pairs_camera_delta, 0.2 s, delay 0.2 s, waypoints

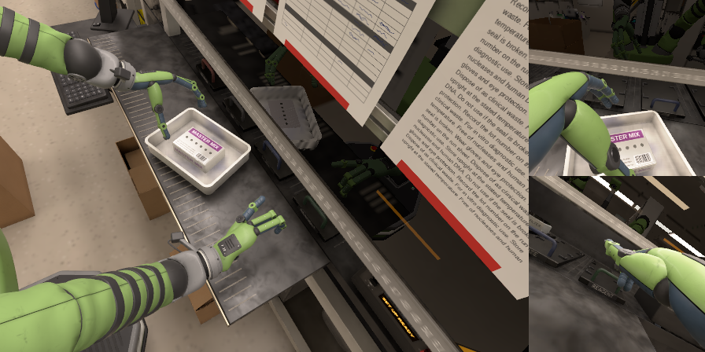R -1 150 735, 50 17 85, 70 -66 -28, 0, tips 73 112 91, 22 80 122, 5 84 130. L -204 -146 783, 43 70 57, -56 70 -45, 117, tips 15 25 142, 23 -107 144, 6 -107 144. Camera 1725, 10 -57 -82

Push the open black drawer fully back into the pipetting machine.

done
